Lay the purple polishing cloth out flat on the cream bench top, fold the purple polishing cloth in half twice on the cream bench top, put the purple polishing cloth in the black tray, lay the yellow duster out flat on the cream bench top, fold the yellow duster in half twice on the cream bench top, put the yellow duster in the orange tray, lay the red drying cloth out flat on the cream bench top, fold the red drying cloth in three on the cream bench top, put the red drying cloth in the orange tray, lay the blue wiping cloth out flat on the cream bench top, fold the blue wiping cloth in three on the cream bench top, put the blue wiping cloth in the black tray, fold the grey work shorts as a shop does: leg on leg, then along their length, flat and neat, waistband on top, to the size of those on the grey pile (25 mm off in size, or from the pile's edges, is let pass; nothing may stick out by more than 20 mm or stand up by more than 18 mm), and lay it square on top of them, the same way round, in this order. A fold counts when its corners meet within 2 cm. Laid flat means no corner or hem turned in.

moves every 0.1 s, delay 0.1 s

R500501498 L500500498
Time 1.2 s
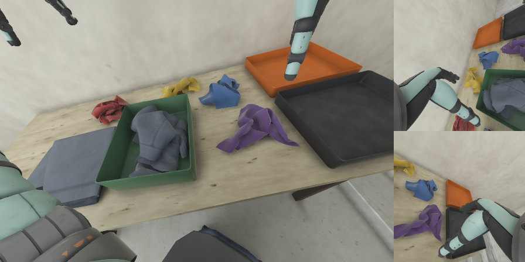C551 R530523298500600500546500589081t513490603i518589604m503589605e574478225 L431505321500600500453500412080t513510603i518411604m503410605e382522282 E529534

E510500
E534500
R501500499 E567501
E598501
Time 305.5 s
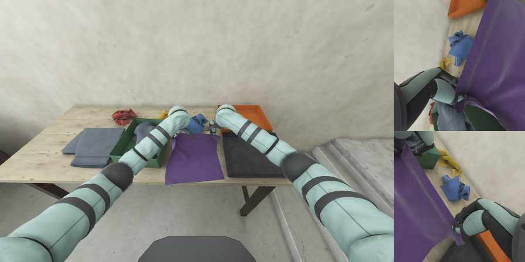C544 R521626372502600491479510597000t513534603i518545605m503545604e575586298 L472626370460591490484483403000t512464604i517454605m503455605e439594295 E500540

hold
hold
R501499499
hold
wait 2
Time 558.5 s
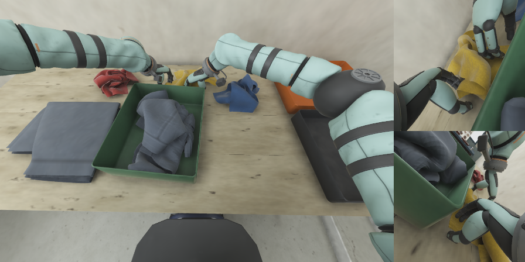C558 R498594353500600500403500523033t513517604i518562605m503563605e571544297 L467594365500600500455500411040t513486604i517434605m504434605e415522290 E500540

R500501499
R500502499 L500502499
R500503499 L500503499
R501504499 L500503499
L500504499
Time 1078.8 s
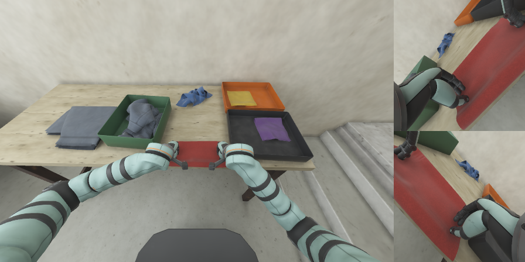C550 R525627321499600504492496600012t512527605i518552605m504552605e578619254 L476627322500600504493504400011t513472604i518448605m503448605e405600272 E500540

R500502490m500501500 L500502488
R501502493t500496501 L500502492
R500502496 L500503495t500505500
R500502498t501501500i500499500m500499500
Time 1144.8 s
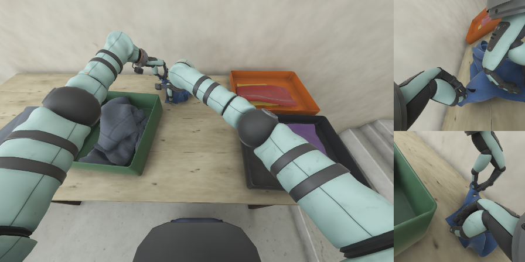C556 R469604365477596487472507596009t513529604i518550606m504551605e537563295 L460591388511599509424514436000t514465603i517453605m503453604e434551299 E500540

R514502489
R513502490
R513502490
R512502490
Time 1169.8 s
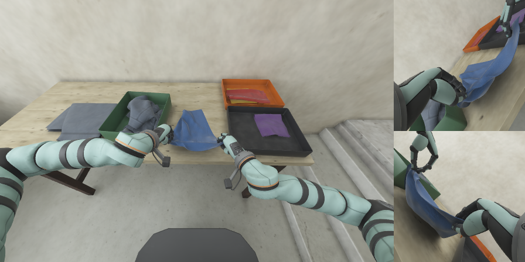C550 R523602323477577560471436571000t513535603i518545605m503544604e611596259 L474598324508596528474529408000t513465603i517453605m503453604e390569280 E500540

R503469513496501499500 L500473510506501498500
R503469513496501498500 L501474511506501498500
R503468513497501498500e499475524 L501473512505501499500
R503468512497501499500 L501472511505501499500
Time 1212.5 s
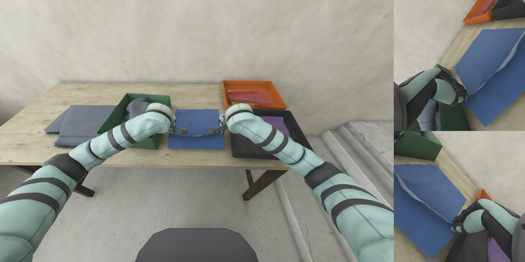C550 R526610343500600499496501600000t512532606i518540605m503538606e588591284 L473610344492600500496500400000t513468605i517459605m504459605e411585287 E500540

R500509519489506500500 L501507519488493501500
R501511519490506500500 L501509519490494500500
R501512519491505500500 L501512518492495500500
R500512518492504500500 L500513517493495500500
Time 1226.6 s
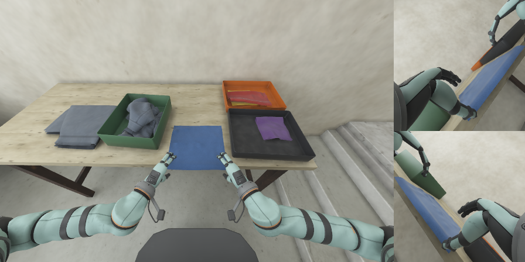C550 R525619305472571564472430566066t512500604i518579605m503578605e616599244 L475619305528572564472570434066t512500605i518422605m503422605e382595247 E500540

R501519502505498502500 L500518502506503498500
R501520505 L499521505
R501517509 L499518508
R500510512 L500510512
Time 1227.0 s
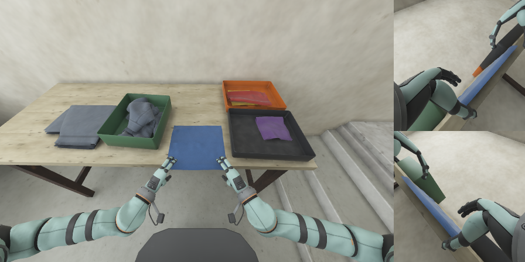C550 R525626306467564569471424558066t512500604i518579605m503578605e615600241 L474626305533564569471577442066t512500605i518422605m503422605e383597244 E500540

R500502513e498497511 L500503514e503498510
R500498513 L500498513
R500495509 L500495510
R500492503 L500492504
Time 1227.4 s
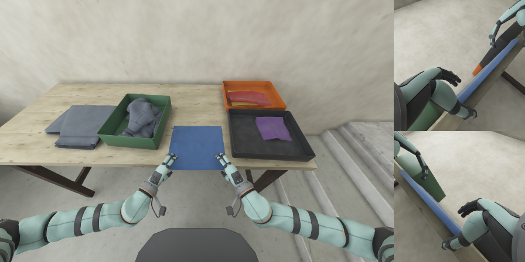C550 R525628312467565569472424558066t512500604i518579605m503578605e614600245 L475627311534564569471577442066t512500605i518422605m503422605e384597248 E500540

R501490500 L500490500
R501491499 L500491499
R500495500 L501494500
hold
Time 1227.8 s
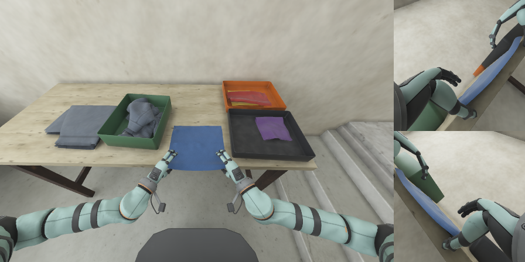C550 R525624313467565569471424558066t512500604i518579605m503578605e615598246 L475623312533564569471576442066t512500605i518422605m503422605e384595249 E500540

hold
hold
R500503497t500506500i500494500m500494500 L499503497t500496500i500505500m500505500
R500506495t500512500i500489500m500489500 L499506496t500491500i500511500m500511500
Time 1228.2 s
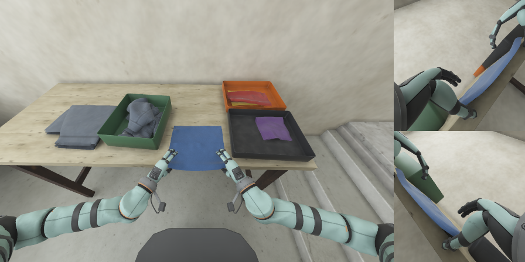C550 R525623313467565569472424558066t512500604i518578605m503578605e615598246 L475623312533564569471576442065t512500605i518422605m503422605e384595249 E500540

R501507495t500512500i500488500m500488500 L499507495t500490500i500511500m500512500
R501507496t500511500i500488500m500488500 L498507495t500490500i500511500m500512500e499501498
R501507495t500511500i500489500m500489500 L498507495500499499500t500491500i500511500m500511500
R501506495i500495500m500495500 L498507495t500490500i500505500m500506500
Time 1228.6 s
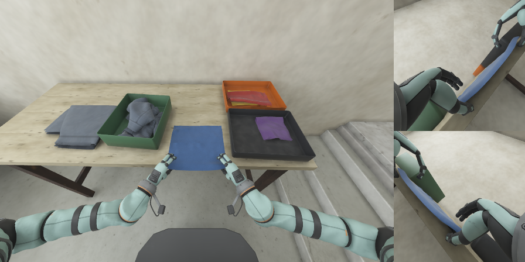C550 R525626311467565569472424558037t513514605i518563605m503563605e615599244 L474625311533564569472577442040t513489605i518436606m503436606e383596247 E500540

R501507495500499500500t500503500i500496500m500496500 L499507494t500498500m500501500
R500506495t500499500i500499500m500499500 L499506494t500497499i500505499m500503499
Rt500503499i500496499m500497499 Lt500498500i500503500m500502500
Rt500502500i500499500m500499500 Lt500496500m500501500
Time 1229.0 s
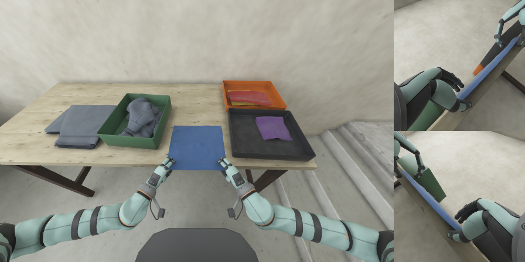C550 R525628309466565568471424558028t513518605i518558605m503558605e615600243 L473628308533564569472577442028t513483605i518442605m503441605e384597245 E500540

Rt500503500i500498500m500499500 Lt500492499i500503500m500502500
Rt501506499i500496500m500498500 Lt500498500i500501500m500501500
Rt500500501i500501500m500501500 Li500499500m500499500
Rt500499500 Lm500499500
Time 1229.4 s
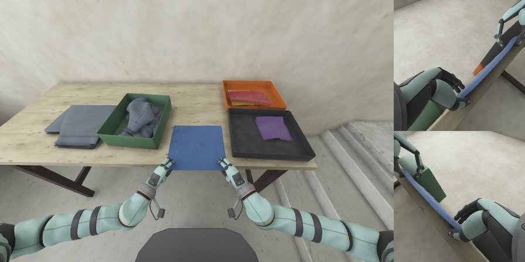C550 R525628309466565568471424558020t513523604i518555605m503556605e615600243 L473627308533564569472577442021t513478604i518444605m504443605e383597245 E500540

R500503500 L500503500
Rt500499500
hold
hold
R501501498t500505500i500495500m500495500 L500501498501501500500t500494500i500505500m500505500
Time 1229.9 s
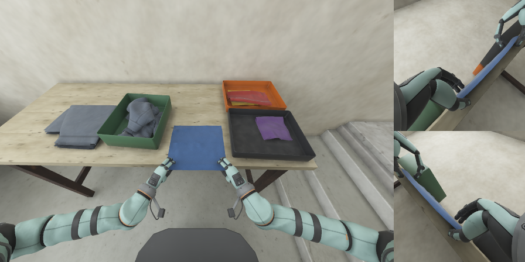C550 R525628309466565568471424558024t513521605i518558605m503558605e615600243 L473628309533564569473577442024t513479605i518442605m504442605e384597245 E500540

R501500497 L499500498
R501499497t500505500i500495500m500495500 L499499498500500501500t500494500i500506500m500505500
R501500497501501500500t500505500i500495500m500495500 L500498497t500495500i500506500m500505500
R501500497t500504500i500496500m500495500 L500499497t500497499i500502499m500501499
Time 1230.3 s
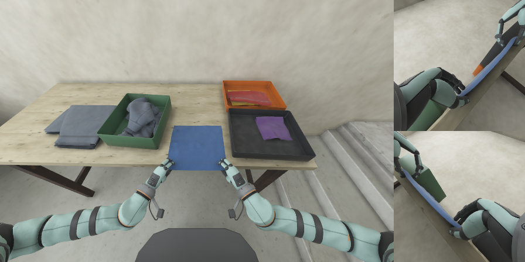C550 R526627308466565568471424558015t513525605i518553605m503554605e616599242 L473627308533564569472577443014t513474605i518447606m504447605e383596245 E500540

R501500497500500500500t500504499i500497499m500498499 L499500497t501493498i499505498m500503499
Rt500508498i500495499m500497499 Lt500499500i500501500m500501500
Rt501511497i500493498m500497499 Lt500496499i500503500m500502500
L500501499t500494498i500505499m500502499
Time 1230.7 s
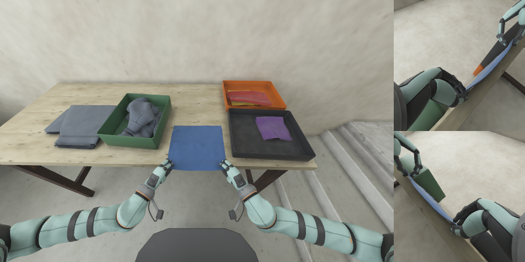C550 R526627308467564569471424558005t513531604i518548605m503549605e616599241 L473626307533564569472577442004t513468604i517452604m504450605e383596245 E500540

Rm500497499 Lt501491497i500506498m500503499
Rt500505498
Rt501507498i499495499
Ri499495498 Li499505498
Rt501507497i500494498m500496499
Rt501508497i500494498 Lm500502499
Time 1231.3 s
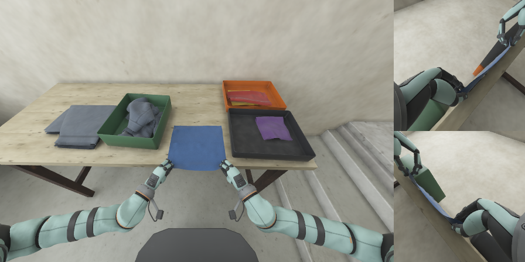C550 R526627308467564569471424558001t513534604i517546605m503548605e616599241 L473626307533564569472577442001t513466603i517453605m504452604e383596245 E500540

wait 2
R500497502498501499500e501496506 L500498502499499501500
R500493505496502498500 L500494505496498502500
R500489507494504497500 L500490507494497502500e500494511
R500486510492505496500 L500486509492495503500
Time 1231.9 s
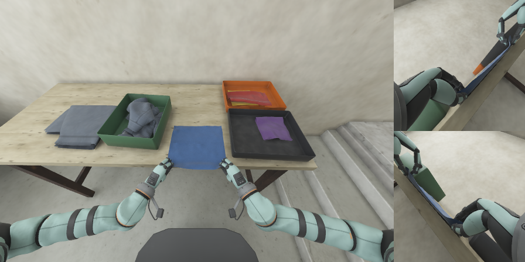C550 R526625309469567567471426560000t513534604i518546605m503547605e616598244 L473625309531567568471575440001t513466603i517453605m503452604e383595246 E500540

R500485511490505496500 L500486512491494504500
R501486512489505496500 L501487513490494505500
R501488514489506496500 L501488514489494505500
R500489516488506496500e490496525 L502488515489494505500e510495525
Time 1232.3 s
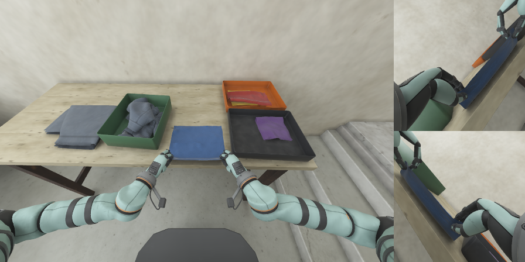C550 R526619314478578559472437573000t513534604i518546605m503547605e615597251 L473618314522577560473564428001t513466603i517454605m503452604e384594253 E500540

R500488516488506496500 L501487515488494506500
R500488516488506496500 L501488515488494506500
R500489516488506496500 L501490516488494505500
R500490517487506497500 L501491517488493504500
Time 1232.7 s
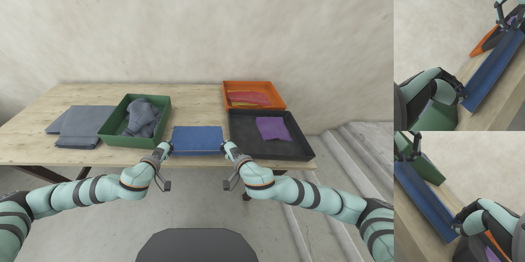C550 R527614321487588545476453585000t513534604i518546605m503547605e609596261 L473614321511588547475548416000t513466603i517454604m503452604e389592264 E500540

R500492517487506497500e485493526 L500492517488493504500
R500494517488506497500 L500493517488494504500
R500494518488506498500 L501494518488494504500
R500495519487506498500 L501494518488494504500e519489524
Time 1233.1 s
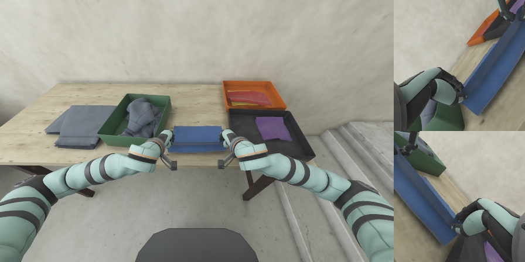C550 R527610328495596528483471594000t514534604i518546605m503547605e602593272 L473610328501595530482530406000t513466603i517454604m503452604e397591273 E500540

R500497518487505498500 L501495518488494503500
R500498518488505498500 L501498518487493503500
R500501518488506499500 L501502519487493503500
R500505519488507500500 L501505519488494502500
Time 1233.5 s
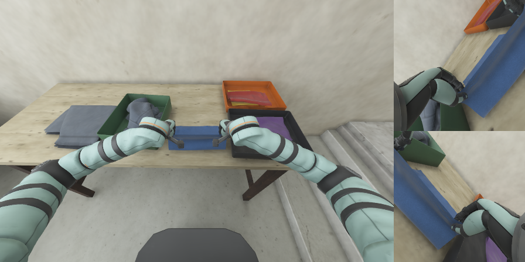C550 R527609336500600509490491599000t514534604i518546605m503547605e595590281 L473608336494599511490510401000t513466603i517454604m503452604e405587283 E500540

R500507519488506500500 L501506519489494501500
R501507518488506500500 L501506518489493502500
R501507518489506500500 L501507518488493502500
R501507517490506500500 L501508518489494501500
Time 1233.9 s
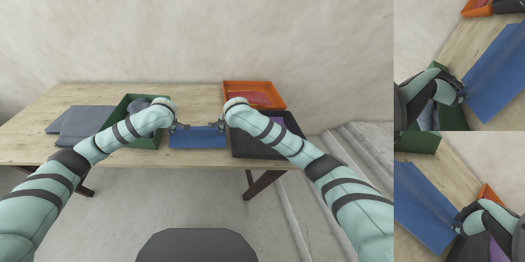C550 R527611344500599489500511599000t514534604i518546605m503547605e588586287 L474611344491599491500491400000t513466603i517454604m503452604e414583290 E500540

R500509516491505500500 L500510516491495500500
R500511515492505500500 L500512514493495500500
R501512515493505501500 L500512514493495499500
R501513515493504501500 L499512515493495499500
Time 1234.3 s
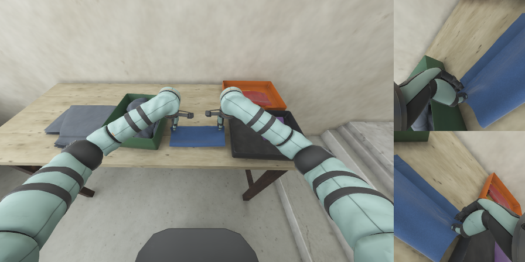C550 R527615351498597474508526596000t514534604i518546605m503547605e581583292 L474615351492596475509475404000t513466603i517454604m503452604e422580294 E500540

R501513515493503501500 L499512516494496499500
R501512515494503501500 L499512515494497499500
R501509512496502500500 L500510512496498500500
R500507508498501500500 L500508508498498500500
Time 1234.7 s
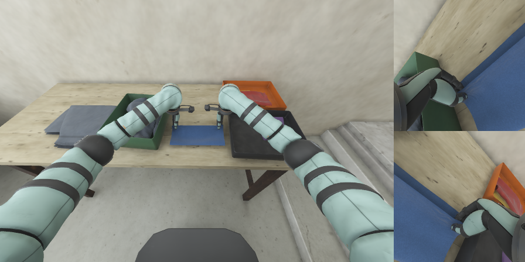C550 R527621358495593463513538592000t514534604i518546605m503547605e573581295 L474620358495593463515464408000t513466603i517454604m503452604e430578297 E500540

R500504503499501500500 L500504504499499500500
hold
hold
hold
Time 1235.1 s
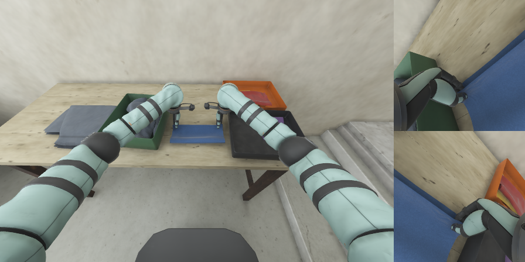C550 R527622360494592460514540590000t513534604i518546605m503547605e570580296 L474622361496592460516461409000t513466603i517454604m503452604e433577297 E500540

hold
hold
hold
R500499499 L499499499
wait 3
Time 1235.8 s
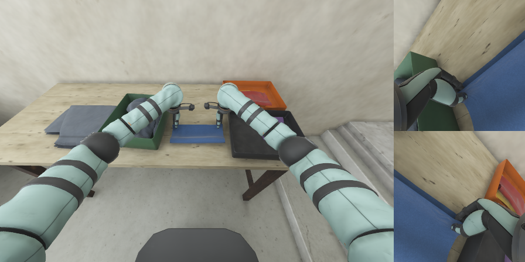C550 R527622360494592461514540591000t513534604i518546605m503547605e570580296 L474622361496592460516461409000t513466603i517454604m503452604e433577298 E500540

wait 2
R500501501 L500501501
R500501503501500500500 L501502503
R501501503 L501502504
R501501503 L501502504
L501501502
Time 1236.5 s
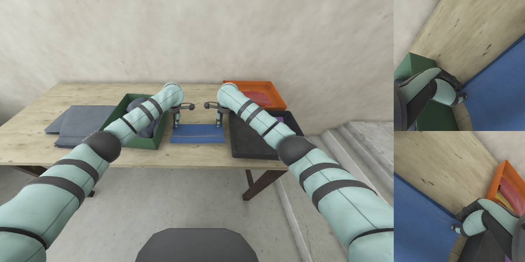C550 R527622362494592461514539591000t513534604i518546605m503547605e570579297 L474622362496592460516461409000t513466603i517454604m503452604e435576298 E500540

R500500500
hold
hold
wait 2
R500501500t500507498i500496498m501498499 L500500500t501495498i500504499m500501500
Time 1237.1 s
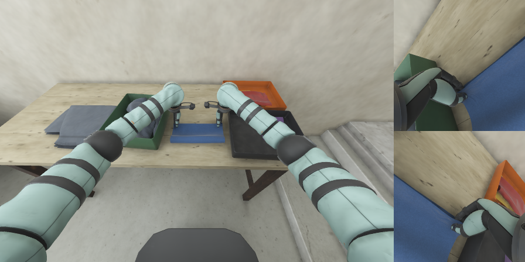C550 R527622363494592461514539591000t513534604i518546605m503547605e569579297 L474623363496592460516461409000t513466603i517454604m503452604e435576298 E500540

R500501502t500499500i500502500m501503500 L499500502t500502500i500498500m500496501
R500501502t499490500i500509500m500509500 L498500502t500510501i500491501m500491501
R500501502t499487501i500511501m500510501 L498500501500499500500t500513501i500489501m500490501
hold
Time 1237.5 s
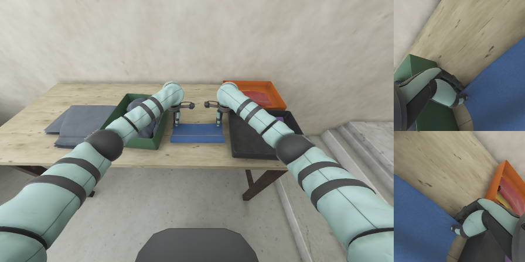C550 R527623364494592461514539591010t513529604i518551605m504552605e568578297 L474623364496592460516461409011t513471604i517449605m503446605e436575298 E500540

Ri500505500m500504500
L500500499
Li500499500
R500500499500499500500
R500498499502499500500 L500497500501501500500
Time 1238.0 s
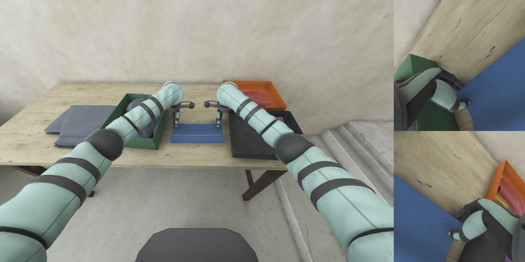C550 R527623364494592461514539591025t513521605i518558605m504558605e568578297 L474622364496592460517461409024t513479604i518442606m503442605e436575299 E500540

R499494500503499500500 L501494500503502500500
R499490501505498500500 L501490501505503500500
R499487501507497499500 L500488501507503501500
R499488499507496499500 L500488499508504501500
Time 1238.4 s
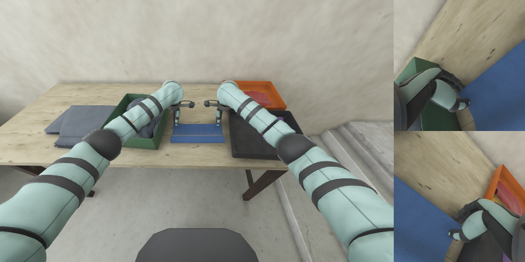C550 R527620365495594465512535593025t513521605i518558605m504558605e569578297 L474620365495593464514465407025t513479604i518442606m503442605e435575298 E500540

R499489496507496499500 L500489496508504500500
R499490492509496499500 L500491491508505500500
R499491488509496500500 L500492487509505500500
R500492486509495500500 L499493486509505500500
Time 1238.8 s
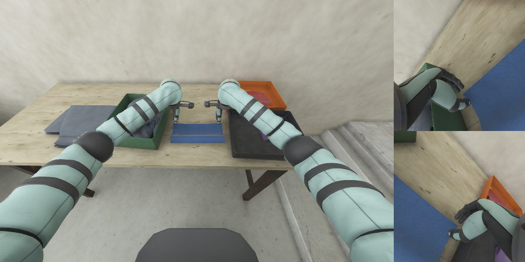C550 R526615364499597477507523597025t513521605i518558605m504558605e575579296 L474615364492597477508477403025t513479604i518442606m503442605e428576297 E500540

R499493486509495500500 L499493486509505500500
R500495488507496500500 L500494489507504499500
R501497492505498500500 L500496492505503499500
R501499496502499500500 L500499495
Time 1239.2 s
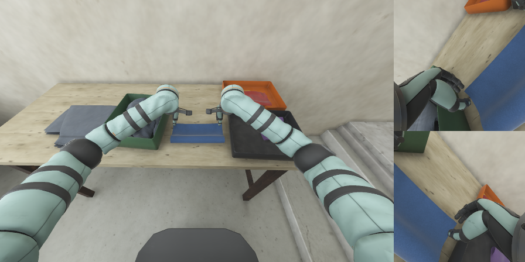C550 R526611359500600490500510600025t513521605i518558605m504558605e582582292 L474611359491599491501491400025t513479604i518442606m503442605e420580294 E500540

hold
R500500499
hold
hold
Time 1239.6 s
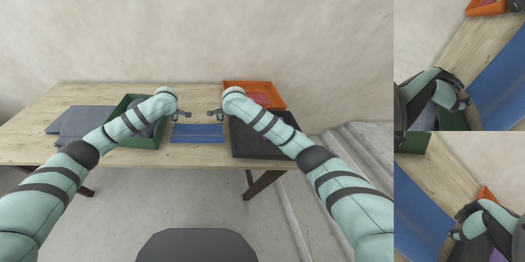C550 R526611358500600492499508600025t513521605i518558605m504558605e583583291 L474611358492599493500493400025t513479604i518442606m503442605e419580293 E500540

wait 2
R499501495499500500500 L501501496498500500500
R497501491497499500500 L502501491496500499500
R496502487495498499500 L504501486495501498500
R495503483493499499500 L505502483493501498500
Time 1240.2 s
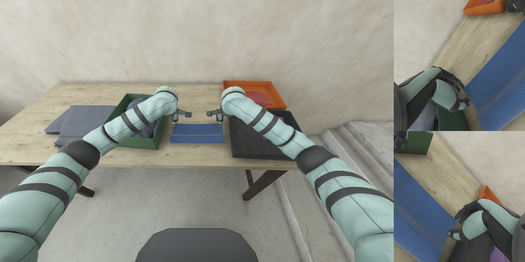C550 R526611356500599490498510599025t513521605i518558605m504558605e583583291 L474611356492599490500490401025t513479604i518442606m503442605e419580293 E500540

R495503481492499500500 L505502482492501498500
R494503481492498500500 L505501482492501497500
R494503482492498499500 L506502482492501497500
R494502482492499500500 L505503483492501498500
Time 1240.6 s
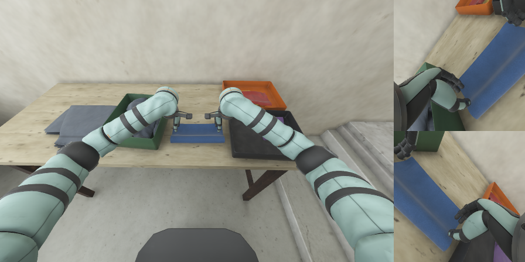C550 R524612348501598479496521598025t513521605i518558605m504558605e583583291 L477612349496598479497479402025t513479604i518442606m503442605e418581292 E500540

R496504484493499500500 L504505485493501498500
R498507488496499500500 L503507488496501499500
R499510492498499500500 L501510492498501500500
R499511495499500500500 L500511495499500500500
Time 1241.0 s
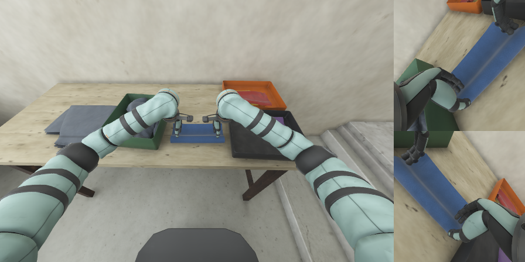C550 R522614341502595470495530595025t513521605i518558605m504558605e582583291 L479614342498595470495470405025t513479604i518442606m503442605e418582292 E500540

R499510497 L500510496
R499509497 L501509497
R499509497 L501509497
R500509497 L500509497
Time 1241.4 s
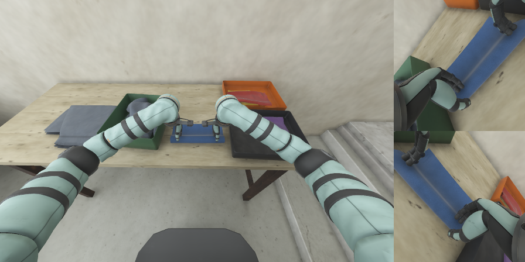C550 R522618340502595469495531595025t513521605i518558605m504558605e582586290 L479618340498595469495469405025t513479604i518442606m503442605e418584291 E500540

R500508497 L500508497
R500507497 L500507497
R500506498 L500506498
R500505498 L500505498
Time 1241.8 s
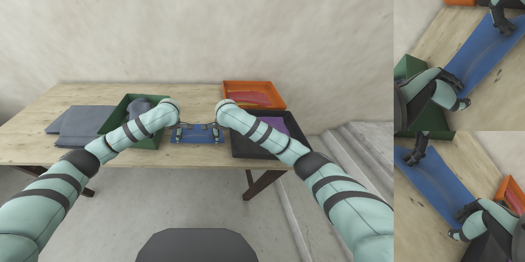C550 R521622339502595469495531595025t513521605i518558605m504558605e583588289 L479621340498595469495469405025t513479604i518442606m503442605e417586289 E500540

L500504498
R501501499
hold
R500501499
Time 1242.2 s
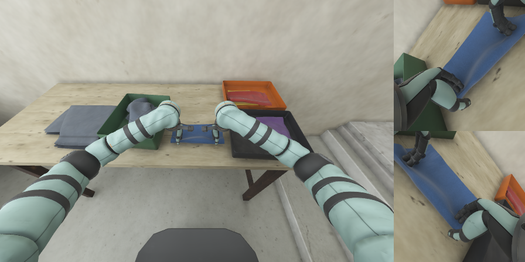C550 R522623339502595469495531595025t513521605i518558605m504558605e583588288 L479623339498595469495469405025t513479604i518442605m503442605e417587289 E500540

hold
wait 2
R500496500 L500497500
R500492501 L500493501
R501489503 L500490503500500499500
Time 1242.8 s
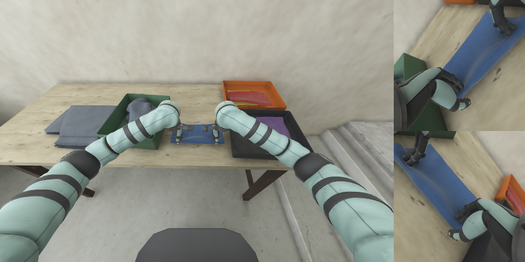C550 R522622339502595469495531595025t513521605i518558605m504558605e583588289 L479622339498595469495469405025t513479604i518442605m503442605e417586289 E500540

R500487505499500500500 L501488505
R500487509 L501488508
R500488512 L501489511
R500488513 L500489513
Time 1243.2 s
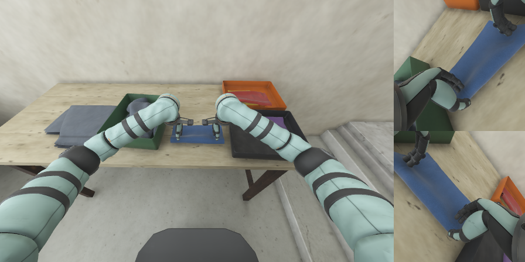C550 R522617342502595468495532595025t513521605i518558605m504558605e582584291 L479617342499595469495469405025t513479604i518442605m503442605e418583291 E500540

R500489512 L500488512
R500491509 L500491509
R500494506 L500494505
R500497503 L500497502500500500500
